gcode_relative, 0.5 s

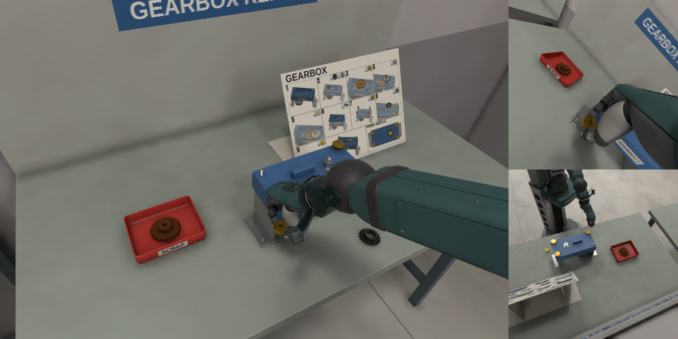R 501 -223 159, 0 0 -100, 88 -48 0, 14, tips 15 27 124, 15 66 125, 7 45 62. Base. Camera 369 170 699, 32 -65 -69, -88 -47 3

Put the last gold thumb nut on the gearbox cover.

G91 G1 X65.2 Y-75.7 Z46.1 A0.0 B0.1 C-3.3 S0.0
